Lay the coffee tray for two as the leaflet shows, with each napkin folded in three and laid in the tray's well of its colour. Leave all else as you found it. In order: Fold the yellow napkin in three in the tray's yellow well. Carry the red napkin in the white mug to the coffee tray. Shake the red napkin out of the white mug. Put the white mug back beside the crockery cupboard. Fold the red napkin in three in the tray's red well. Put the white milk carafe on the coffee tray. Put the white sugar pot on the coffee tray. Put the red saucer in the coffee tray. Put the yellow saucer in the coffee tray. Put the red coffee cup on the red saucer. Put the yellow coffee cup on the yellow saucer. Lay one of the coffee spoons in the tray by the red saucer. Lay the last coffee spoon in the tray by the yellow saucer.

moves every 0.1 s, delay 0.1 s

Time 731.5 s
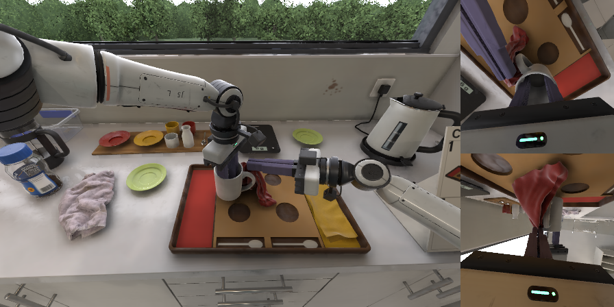C539 R513586343411524539459494409002e621576259 L500604339504600502450504414036e441512293 E497539

R512478517 L488517490
R511478516 L488517490
R510477514 L488518491
R509477513 L489518491
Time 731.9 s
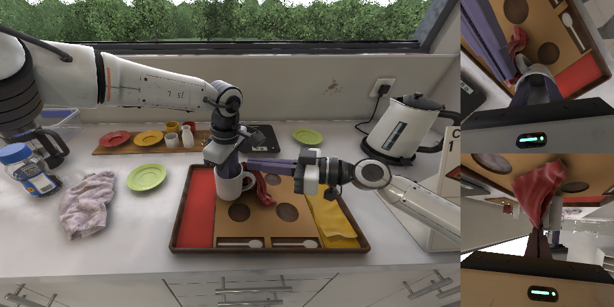C539 R512585342412525540458494410002e621575260 L500605339505600502449504414037e441513293 E497539

R509476513 L490518491
R508476513 L490518492
R507476512 L490518492
R506475511 L491518492
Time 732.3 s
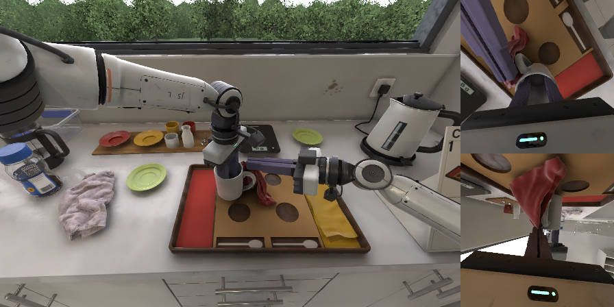C539 R512585342412525541457494410002e622574260 L500605339505600502449504414036e441513294 E497539

R505475510
L491518491
hold
hold
R505475510 L491518492
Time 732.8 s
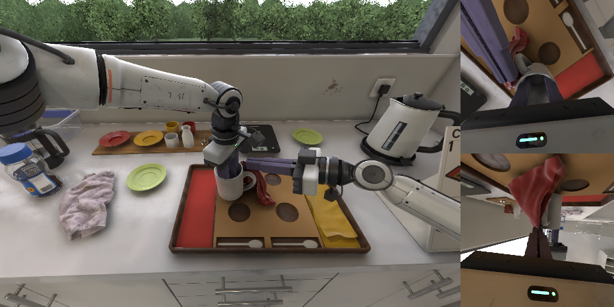C539 R512584342413525541456495410002e622573260 L500605339505600502449504414036e441513294 E497539

R504474509 L491519492
R503474508 L491519493
R502477506 L493518494
R503478507
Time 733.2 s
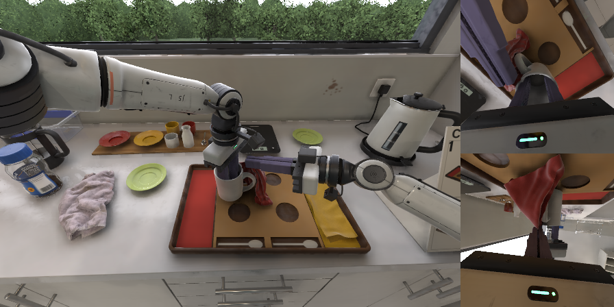C539 R511583342413525542455495411002e622573260 L500606339504600502448504414036e441514294 E497539

R502477506 L493516493
R501477506 L493516494
R501477506 L494516494
R501477507 L494516494
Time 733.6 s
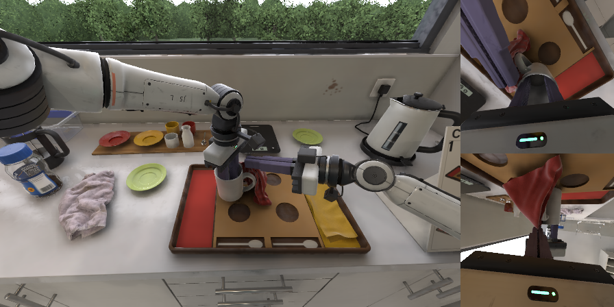C539 R511582341413525543455495411002e623572260 L500607339505600502448504415037e441514294 E497539

hold
L493516494
hold
hold
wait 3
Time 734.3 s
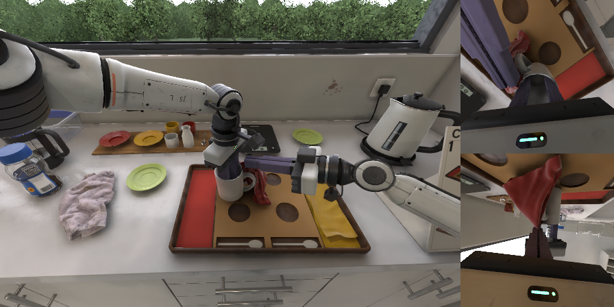C539 R511582341413525543455495411002e623572260 L500607339505600502448504415037e441514294 E497539

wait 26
R502479506 L494515494
R501480506 L494514494
R501481505 L494513495
R500482505
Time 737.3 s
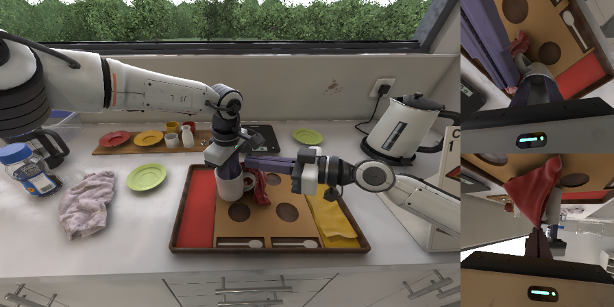C539 R511582341413525543454495411002e623572260 L500607339505600501448504415037e442515294 E497539

R500484505 L495512495
R500485504 L495511495
R500485504 L496510496
R500487504 L496509496
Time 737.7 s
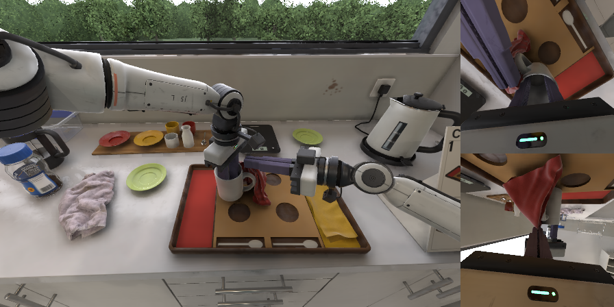C539 R511582341413524544454496411002e623572260 L500607339504600501448503415037e442515294 E497539

R500488503e500499499 L497509496
R500489502 L497508497
hold
hold
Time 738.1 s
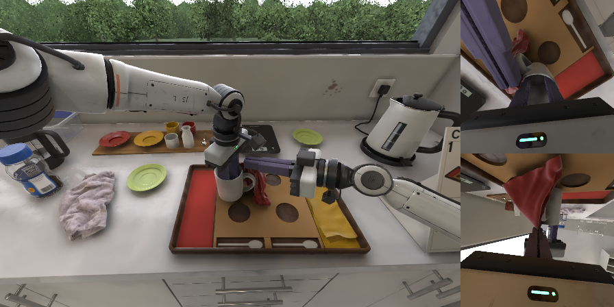C539 R512585340413523544454496411002e624574259 L501609338503600501448502415037e444517293 E497539

L498507497
hold
hold
hold
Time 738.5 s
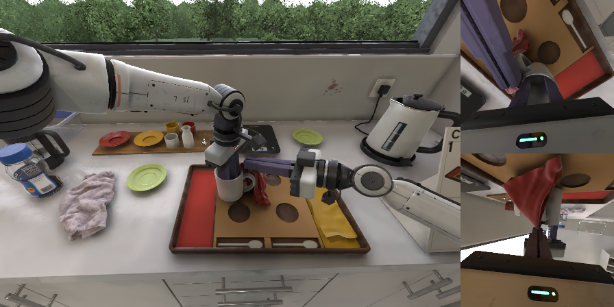C539 R512585340413523544454496411002e624574259 L501609338503600501448502415037e444517293 E497539

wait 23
R499490502
R498492501 L497507497
R498494500
R498496500
R498497500
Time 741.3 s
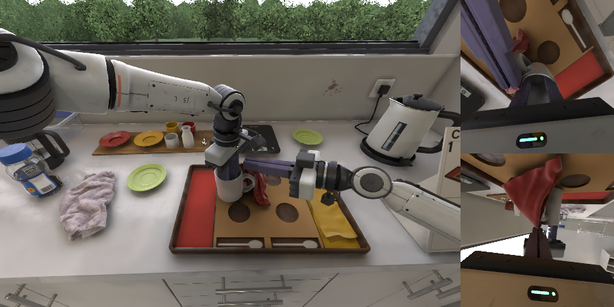C539 R511586340413522545454497411002e624575258 L501609338502600501448502415037e444517293 E497539

R498499499
R497500498 L499504498
R497501498
hold
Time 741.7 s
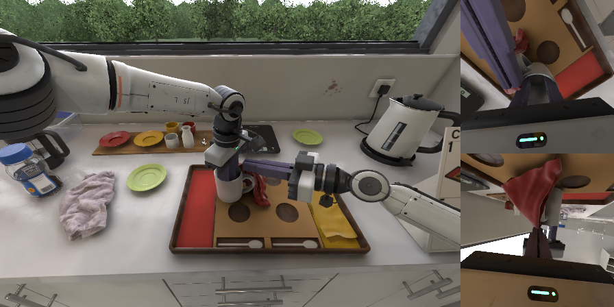C539 R511586339413520545453497412002e624576258 L501610338502600501448501415037e444517293 E497539

R499500499
hold
hold
L500502499500500501490
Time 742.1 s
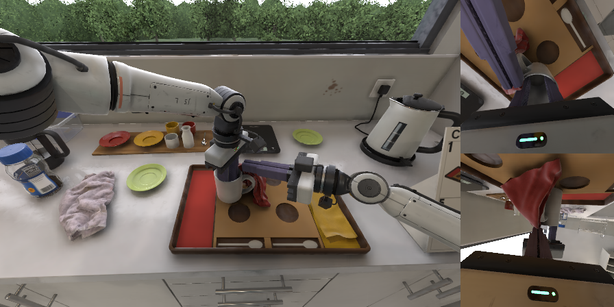C539 R511587339413520545453497412002e624576258 L501610338501600501447501415037e444517293 E497539

L500502499500500501490
L500502499500500501490
hold
L500501500500501501494
hold
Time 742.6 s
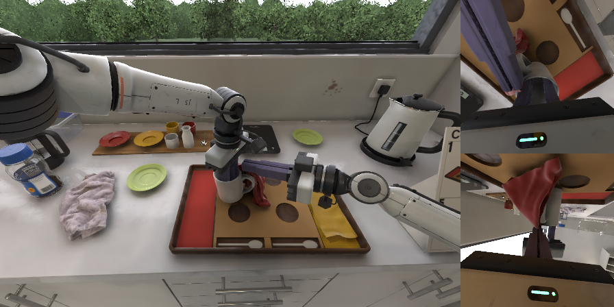C539 R511586339413520545453497412002e624576258 L501610337501600501447501415026e445517293 E497539

L499500500500500501493
hold
L500500500
hold
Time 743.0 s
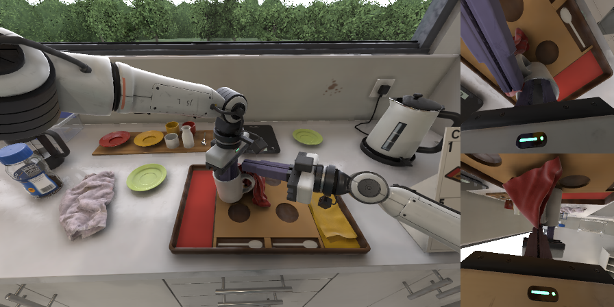C539 R510586339413520545453497412002e624576258 L501611337500600501447500415019e445517293 E497539

hold
hold
L500500500500498500500
R501501500 L500500501500496500500
R502502499 L501499501500493499500
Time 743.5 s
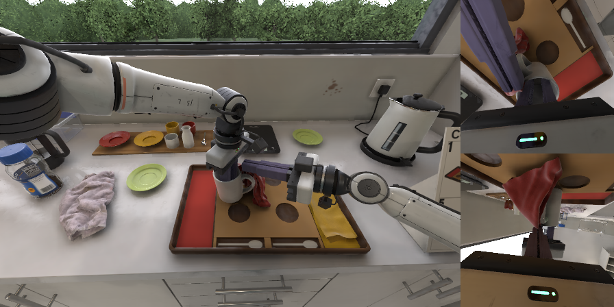C539 R511587339413520545453497412002e624576258 L501611338500600501450500414019e446517293 E497539

R503503499 L502499500500491499500
R503503499 L501499500500489500500
R504503500 L502499500500488500500
R504503500 L502499501500489500500
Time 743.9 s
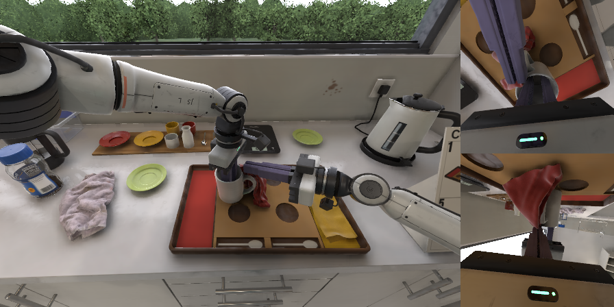C539 R512585339414520546452497412002e623575255 L501608338500600501463501407019e445514293 E497539

R504503500 L502499501500489500500
R504503500 L502499500500489500500
R503503499 L501499500500490500500
R502502500 L501499501500492500500
